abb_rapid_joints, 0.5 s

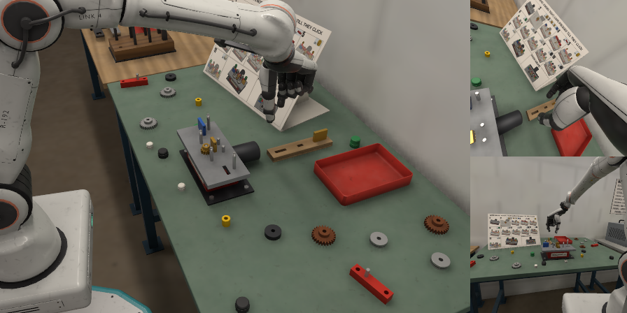R joints -8 17 91 18 57 -76, 660 198 154, -2 0 -100, 62 78 -1, 28, tips 22 32 177, 22 101 178, 9 62 105, -14 57 94, -30 55 84. Torso joints 392. Base. Camera 358 -676 755, 17 75 -64, 98 -22 0
MoveAbsJ [-8.3,17.0,91.4,18.3,57.2,-75.7], vmax, fine, tool0;
g_MoveTo 28.5;
Set_thumb [21.7,31.9,177.0];
Set_index [21.7,101.3,178.0];
Set_middle [9.2,62.1,105.3];
Set_ring [-14.0,56.9,94.0];
Set_little [-30.0,55.4,84.5];
Set_torso [392.1];
Set_base [0.0,0.0,0.0];

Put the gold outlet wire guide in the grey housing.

MoveAbsJ [-11.7,22.2,85.2,7.6,45.4,-43.6], vmax, fine, tool0;
g_MoveTo 28.6;
Set_thumb [21.8,31.6,177.0];
Set_index [21.5,101.4,177.9];
Set_middle [9.1,62.0,105.4];
Set_ring [-14.1,56.9,93.9];
Set_little [-29.7,55.4,84.7];
Set_base [-0.1,0.1,0.0];
